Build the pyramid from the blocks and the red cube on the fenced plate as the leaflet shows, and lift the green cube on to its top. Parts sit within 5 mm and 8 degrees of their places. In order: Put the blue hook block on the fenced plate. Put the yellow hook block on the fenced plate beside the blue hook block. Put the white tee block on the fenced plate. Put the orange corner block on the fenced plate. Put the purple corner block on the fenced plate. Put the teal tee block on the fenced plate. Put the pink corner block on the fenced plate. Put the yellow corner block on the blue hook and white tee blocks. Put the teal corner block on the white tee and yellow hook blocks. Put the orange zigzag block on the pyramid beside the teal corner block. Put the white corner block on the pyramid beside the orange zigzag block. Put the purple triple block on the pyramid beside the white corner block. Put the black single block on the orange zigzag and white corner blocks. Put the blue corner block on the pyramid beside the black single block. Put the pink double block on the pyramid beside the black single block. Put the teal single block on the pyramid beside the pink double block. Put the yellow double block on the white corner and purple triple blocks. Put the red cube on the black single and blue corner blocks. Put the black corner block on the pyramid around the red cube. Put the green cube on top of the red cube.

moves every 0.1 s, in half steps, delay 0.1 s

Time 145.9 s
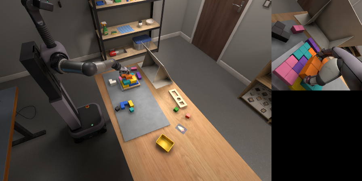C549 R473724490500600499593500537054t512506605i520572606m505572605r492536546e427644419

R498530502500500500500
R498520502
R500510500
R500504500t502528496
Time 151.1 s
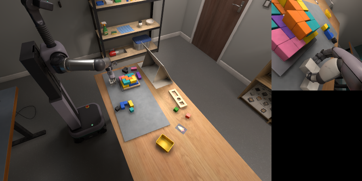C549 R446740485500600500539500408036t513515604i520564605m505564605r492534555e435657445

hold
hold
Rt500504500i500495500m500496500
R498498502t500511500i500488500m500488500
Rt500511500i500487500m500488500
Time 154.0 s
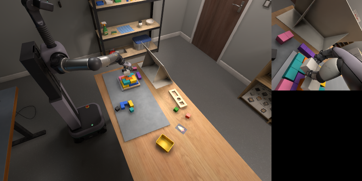C549 R483719501499600499598501517024t514520604i521556605m506557605r492536547e432645433

R521506511500476498500
R509502505
hold
hold
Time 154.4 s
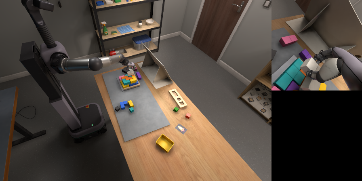C549 R488721503500600499594500535024t514520604i521556605m506557605r492536547e432646434

hold
R498504500498500500500
R498510500496500501500
R498522498
R498532500
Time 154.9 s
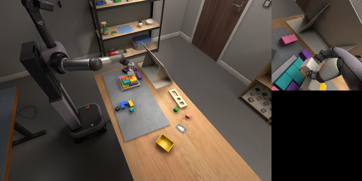C549 R489721503500600499593500536024t514520604i521556605m506557605r492536547e433647435

R498540500e505524507
R498538500e505524507
R498530502e503520504
R498520502e502514502
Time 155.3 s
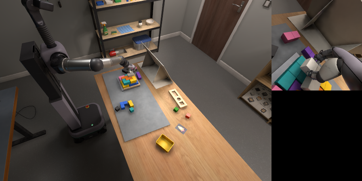C549 R489728503500600498593501536024t514520604i521556605m506557605r492536547e433650436

R496510499
R498504498
R499502496
R498502498
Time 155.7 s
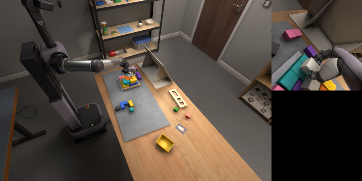C549 R489730503500600498593501536024t514520604i521556605m506557605r492536547e434652436

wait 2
Rt502521493i498489497m499490496
Rt501507498i499496499m500496499
Rt500499500i500501500m500501500
Rt500498500i500502500m500502500
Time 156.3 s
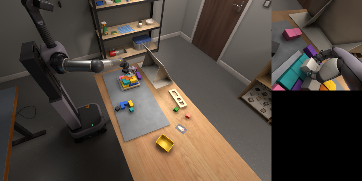C549 R489731502500600498593501536024t514519604i521557605m506557605r492536547e434652436

Rt500497500i500503500m500503500
R498500502t500497500i500504500m500504500
Rt500496500i500505500m500505500r500499504
Rt499498500r500498505
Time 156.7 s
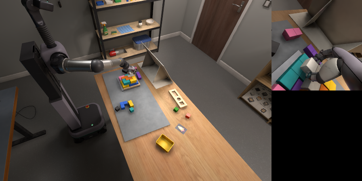C549 R489731502500600498593501536031t513516604i521560605m506560605r492536547e434652436

Ri499502500r500498505
Rr500499504
R498496500r500500503
R498480502t500501500
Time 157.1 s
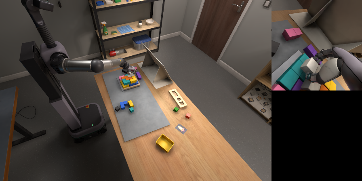C549 R489731502500600498593501536037t513514604i520564605m506564605r492533553e434652436

R504464502
R525452511500504500500r500500501
R551456523502508500500
R573484532502510500500
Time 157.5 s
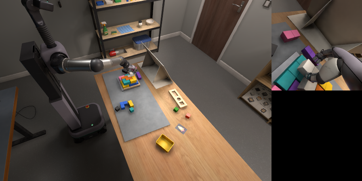C549 R490727502500600498594501535036t513515604i520564605m506564605r492534555e433650436

R580514535502510498500
R569534529502508498500
R550536521502508498500
R527524512
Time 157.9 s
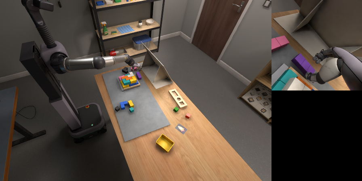C549 R502727508499600499595501530036t513515604i520564605m506564605r492534556e435654448

hold
R502502502
hold
hold
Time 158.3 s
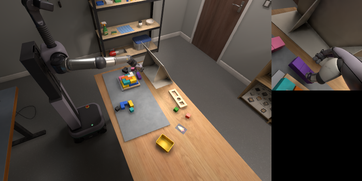C549 R506730509500600500596500528036t513515604i520564605m506564605r492534556e435658452

hold
R498510500
R498524500500498498500
R498538500
R498544500e499532508
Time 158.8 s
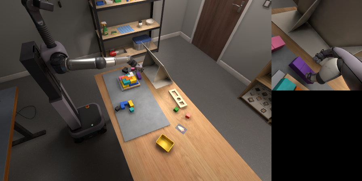C549 R506732509500600500596500528036t513515604i520564605m506564605r492534556e435659453

R498540500e499532508
R498536500
R498524500
R498514502
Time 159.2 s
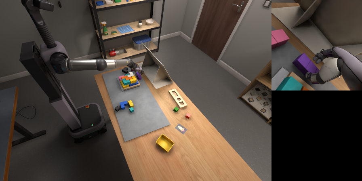C549 R506739509500600500596500529036t513515604i520564605m506564605r492534556e435664454

R498506502
hold
hold
hold
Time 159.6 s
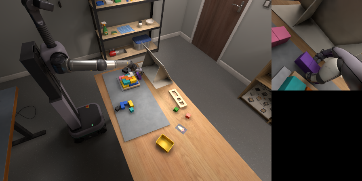C549 R507741509500600500596500529036t513515604i520564605m506564605r492534556e434665455

Rt500504500i500496500m499495500
Rt500512500i500488500m499488500
Ri500488500m500488500
Rt500506500i500494500m500497500
Rt501510497i499497498m500497497r500500499
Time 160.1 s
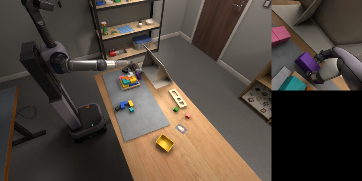C549 R507741509500600500596500529025t513519605i520557606m505557607r492534556e434665455

Rt502521493i498492497m499492495r500500497
R498496502t503528489i498488495m499488494
R498478502t503526491
R496454501500498500500t502527491i498485496m500486495r500500498
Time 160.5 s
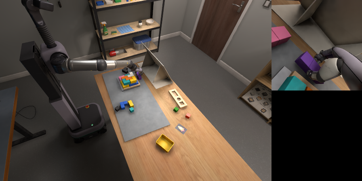C549 R507742509500600500596500529024t513521604i520558606m505557605r492534553e434665455

R488426498500488500500i498485496r500500498
R476408497500474500500t502527490r500500498
R461406493500452500500e498448421
R447414491500434500500r500500498e492462408
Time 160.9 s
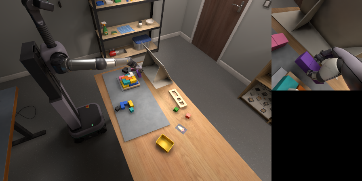C549 R505732509500600500594500534024t513521605i520557606m506557605r492534551e435659450

R439434490500420500500e489482412
R435452490500416500500e488500422
R435474490500414502500r500501498e488520436
R435488490500414502500
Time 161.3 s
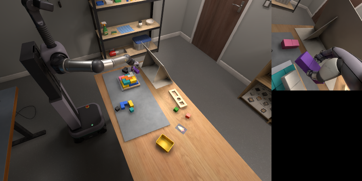C549 R496720507501600500573500569024t513521604i520557606m506557605r492534549e434654436

R435498490500414502500
R435500490500414500500
R435502492500416500500t503527490r499501499
R435502492500416500500
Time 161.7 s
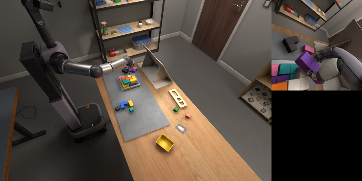C549 R486719505500600499531501595024t513521604i520557606m506557605r492535547e432658429

R439502492502420502500
R442502493502426502500e499524504
R452504494500438502500
R464508495500454500500
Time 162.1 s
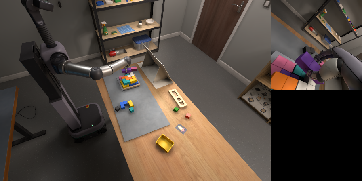C549 R476719503500600500485500599024t513521604i520557606m506557605r491536547e432662428

R478506497500472500500
hold
hold
hold
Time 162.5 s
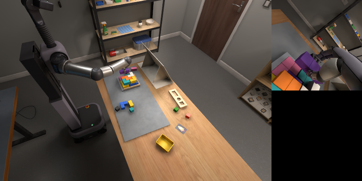C549 R471720502500600500464500593024t513521604i520557606m506557605r491536547e432664429

R496504501
R496512501498500498500
R496524499
R498534500
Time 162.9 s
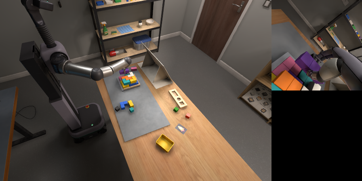C549 R471722502501600500464500593024t513521604i520557606m506557605r491536547e432664429

R498540500500500500500
R498540502
R498532502
R498522502
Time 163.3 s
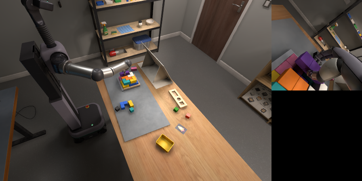C549 R471728502500600500464500593024t513521604i520557606m506557605r491536547e432666430

hold
R500504502
R500502502
R500504502
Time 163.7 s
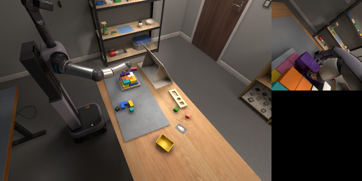C549 R471731502501600500464500593024t513521604i520557606m506557605r491536547e432668431

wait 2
Rt502521493i499489497m499489496
Rt501507498i500496499m500496499
Rt500499500i500501500m500501500
Rt500498500i500502500m500502500
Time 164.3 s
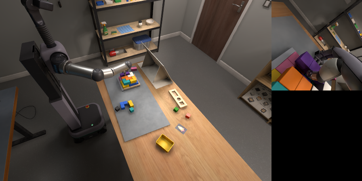C549 R471731502501600500464500593024t513520604i520557606m505557605r491536547e432668431

Rt500498500i500503500m500503500
Rt500497500i500504500m500504500
Rt500495500i500505500m500505500r500499504
Rt500497500i500503500m500503500
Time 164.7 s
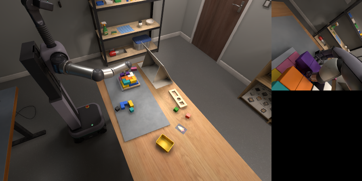C549 R471731502501600500464500593032t513517605i520562606m506562605r491536547e432668431

Rr501499505
Rr501499505
R498498502498500500500
R498496504489500494500r500500503
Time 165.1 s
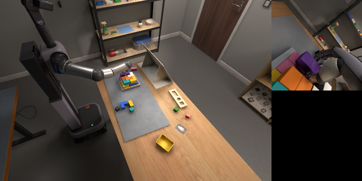C549 R471731502501600500464500593037t513514604i520564606m506564606r492534553e432668431

R497494506477500491500
R495490507471500488500
R495490507471500488500
R495492505475500491500
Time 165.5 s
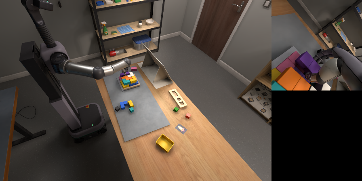C549 R471731503505599488464513592037t513514604i520564606m506564606r492534555e433665433

R495494505475500491500e505486523
R495494507471500490500
R495492507469500488500
R500494500477500491500
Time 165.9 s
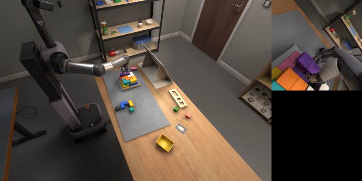C549 R471730503511596473465529589037t513514604i520564606m506564606r492534555e434662437

R503494490
R507498481
R507498477
R505498478
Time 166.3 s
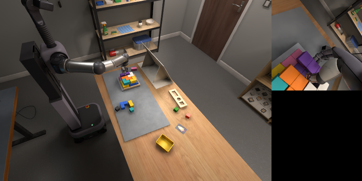C549 R472729501514593466466537587037t513514604i520564606m506564606r492534555e435660440

R504498484
R501498490
R501498494
hold
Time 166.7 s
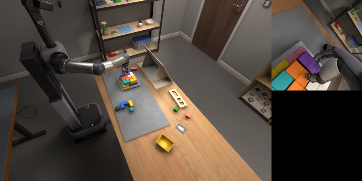C549 R473729498514593466466537587037t513514604i520564606m506564606r492534555e434660438

hold
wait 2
R496494503t500499500i500501500m500501500
R495486505
R496470503
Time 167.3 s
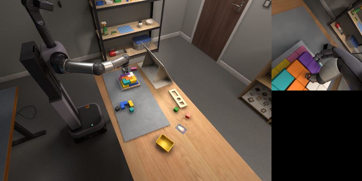C549 R473729498514593466466537587037t513514604i520564606m506564606r492534555e434659438

R495458491500498500500
R489454458504494502500
R484460419510490503500e479490415
R481472385513486506500e464502386
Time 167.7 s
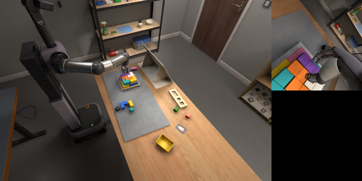C549 R473723496514593466465537586038t512514604i520565606m506565606r492534555e434657435

R478484362515482506500
R477492354515480508500
R475498352515480510500
R475502352515480510500
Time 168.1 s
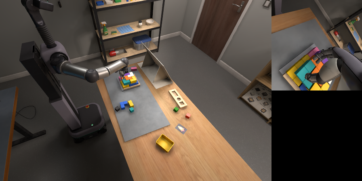C549 R470720475514596476456528585038t512514604i520565606m506565606r492534555e427657415

R475508352515480510500
R477512352515480510500
R477518352515480512500
R479522354513480512500
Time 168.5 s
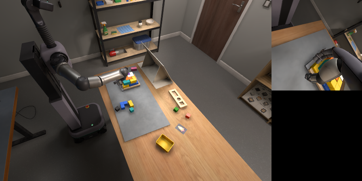C549 R466721450511598486445517582038t512514604i520565606m506565606r492534555e416659400

R478526356513480512500
R479530364513482512500
R480530374511482511500
R485526399509486509500
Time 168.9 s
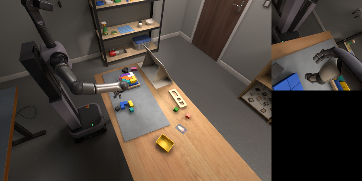C549 R463726426505600495435507576038t512514604i520565606m506565606r492534555e410660394

R487520426505490507500
R493512459
R496506481
R499502496498498500500
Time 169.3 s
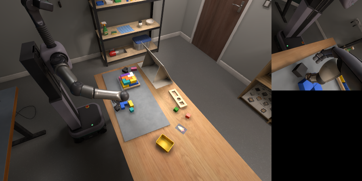C549 R461730412501600500430500572038t512514604i520565606m506565606r492534555e410662394

hold
hold
R498498502500500500500
R500504502
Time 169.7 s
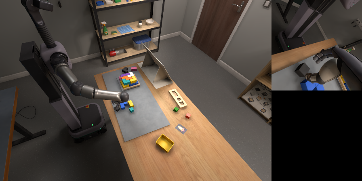C549 R460730411500600500430500571038t512514604i520565606m506565606r492534555e410662394

R500516502
R500530502
R500540502e511518511
R498542502
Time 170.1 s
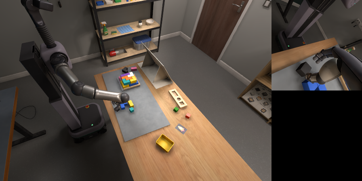C549 R461733411500600500430500571038t512514604i520565606m506565606r492534555e411662395

R498540502
R498530502
R500520502
R500510502
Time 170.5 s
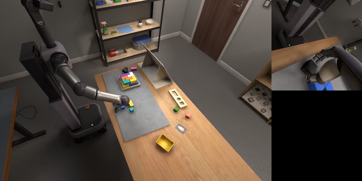C549 R461740411500600500430500571038t512514604i520565606m506565606r492534555e412665397

hold
R498500502
hold
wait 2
Rt500505500i500495500m500495500
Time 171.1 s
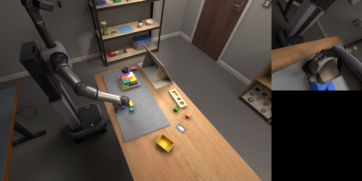C549 R461741411500600500430500571038t512514604i520565606m506565606r492534555e413666397

Rt500512500i500487500m500487500
Rt500512500i500487500m500487500
Rt500509500i500493499m500494499
Rt501510497i499495498m499496497r500500499
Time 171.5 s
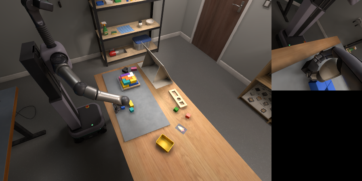C549 R460741411500600500430500571025t512518605i521556606m506556607r492534555e413666397

Rt502521493i498492496m499492495r500500497
R500496502t503529489i498487495m499488494
R500480502
R499458504i498485496m500487495r500500498
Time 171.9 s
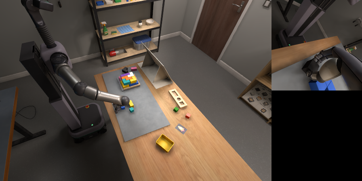C549 R461741411500600500430500571024t512520604i520557605m505557605r492534553e413666397

R504434519500504500500r500500498
R509418539500506500500r500500498
R519420575500512500500
R527432606500516500500r500500498
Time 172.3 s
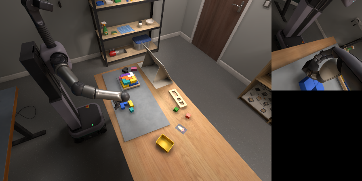C549 R461732413500600500431500572024t512520604i520557606m506557605r492534551e411663395

R534446629500520500500
R537454638502520500500
R538460640502520500500r500501498
R536464640502522500500e544494546
